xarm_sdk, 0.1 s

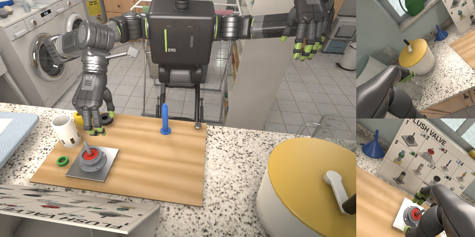R 607 -198 151, 2 8 -100, 99 -17 0, 55, tips 15 12 124, 23 80 125, 6 83 125, -10 40 66, -21 39 59. L 430 319 306, 0 0 -100, -100 0 0, 96, tips 15 12 123, 21 -106 124, 4 -106 125, -13 -107 122, -28 -104 102. Camera 1012 11 555, -73 -1 -68, -3 100 1
right.set_servo_cartesian([606.8, -197.8, 151.4, 179.8, -4.5, 80.2])
right.set_gripper_position(487)
right.move_thumb(15.4, 11.6, 124.2)
right.move_index(23.4, 80.1, 125.3)
right.move_middle(6.1, 83.0, 125.1)
right.move_ring(-9.6, 40.2, 65.9)
right.move_little(-21.3, 39.2, 59.5)
left.set_servo_cartesian([429.8, 319.2, 306.0, 179.9, 0.0, -90.0])
left.set_gripper_position(850)
left.move_thumb(15.0, 12.0, 123.1)
left.move_index(21.1, -105.7, 124.2)
left.move_middle(4.0, -106.2, 125.3)
left.move_ring(-12.6, -106.9, 121.5)
left.move_little(-28.2, -104.4, 102.2)

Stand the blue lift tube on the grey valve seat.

right.set_servo_cartesian([576.3, -152.8, 160.3, 180.2, -3.4, 80.0])
right.set_gripper_position(418)
right.move_thumb(15.4, 15.6, 124.2)
right.move_index(23.5, 76.2, 125.3)
right.move_middle(6.1, 78.0, 125.1)
right.move_ring(-9.6, 40.4, 65.5)
right.move_little(-21.1, 39.3, 59.2)
left.set_servo_cartesian([430.0, 319.4, 305.9, 180.0, 0.1, -90.0])
